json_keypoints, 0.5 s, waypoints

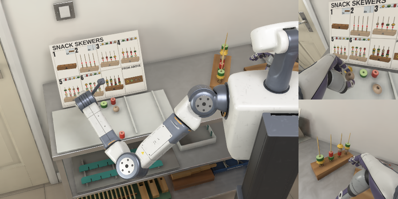R 535 -93 153, -3 48 -88, 94 32 14, 96, tips 15 -12 123, 21 106 124, 4 106 125, -13 107 122, -28 104 102. L 346 661 90, 38 -33 -86, -66 -75 0, 11, tips 15 -30 125, 15 -66 125, 7 -44 66, -10 -41 59, -21 -40 53. Base. Camera -840 372 1261, 72 3 -69, 2 -100 -1
{"right": {"points": [539.3, -150.7, 258.2, 480.9, -111.5, 145.0, 589.6, -74.3, 161.3], "thumb": [15.0, -12.0, 123.1], "index": [21.1, 105.7, 124.2], "middle": [4.0, 106.2, 125.3], "ring": [-12.5, 106.7, 121.6], "little": [-28.1, 104.4, 102.2]}, "left": {"points": [300.7, 700.8, 193.1, 336.2, 649.5, 89.5, 356.4, 672.4, 89.6], "thumb": [15.2, -29.6, 124.6], "index": [14.9, -66.0, 125.2], "middle": [6.6, -44.3, 66.4], "ring": [-9.7, -41.2, 59.1], "little": [-21.4, -40.3, 53.4]}, "base": [0.0, 0.0, 0.000]}

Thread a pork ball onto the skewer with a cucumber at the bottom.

{"right": {"points": [539.6, -151.0, 258.1, 481.2, -111.8, 144.9, 589.8, -74.5, 161.2]}, "left": {"points": [366.6, 619.5, 231.1, 397.9, 567.0, 127.4, 413.1, 580.0, 127.3], "thumb": [15.4, -36.0, 123.3], "index": [16.0, -60.1, 124.0], "middle": [6.6, -44.3, 66.3], "ring": [-9.9, -40.4, 60.2], "little": [-21.0, -40.2, 53.9]}, "base": [-0.1, -0.2, 0.000]}
